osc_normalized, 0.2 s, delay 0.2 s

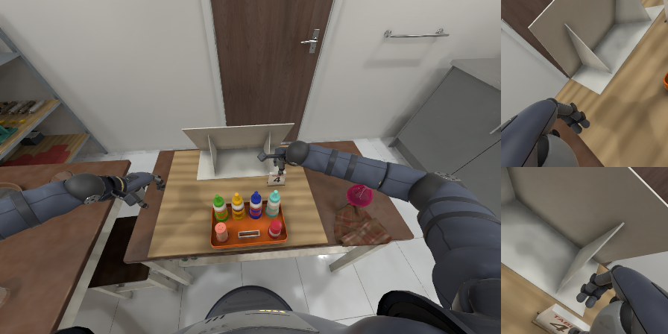R 584 -164 126, 0 0 -100, 100 -1 0, 34, tips 15 22 124, 24 71 125, 6 71 125, -10 40 66, -22 39 60. L 480 300 151, 0 0 -100, -92 39 0, 59, tips 15 -10 125, 24 -84 125, 7 -84 126, -10 -40 66, -22 -39 60. Base. Camera 126 -7 703, 63 -6 -77, -9 -100 0

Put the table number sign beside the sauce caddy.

[-0.001, 0.000, -0.081, 0.000, 0.000, 0.000, 0.29, 0.000, 0.000, 0.000, 0.000, 0.000, 0.000, 0.000, 0.000, 0.000, 0.000, 0.000, 0.000, 0.000, 0.000, 0.000, 0.000, 0.000, 0.000, 0.000, 0.000, 0.000, -0.24, 0.000, 0.000, 0.000, 0.000, 0.000, 0.000, 0.000, 0.000, 0.000, 0.000, 0.000, 0.000, 0.000, 0.000, 0.000, 0.000, 0.000, 0.000]
